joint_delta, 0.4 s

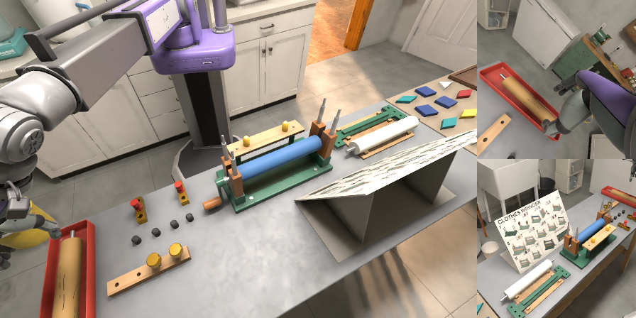R joints 5 94 256 -31 -72 57, 853 -156 225, 0 0 -100, 52 -85 0, 65, tips 15 8 122, 24 87 123, 7 87 123, -8 32 78, -18 32 70. Torso joints 654. Base. Camera 991 240 586, -65 -4 -76, 2 100 -7

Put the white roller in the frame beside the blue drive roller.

R452535424534501414501t500500500i500499500m500500500r500500499l500501500 B500500500
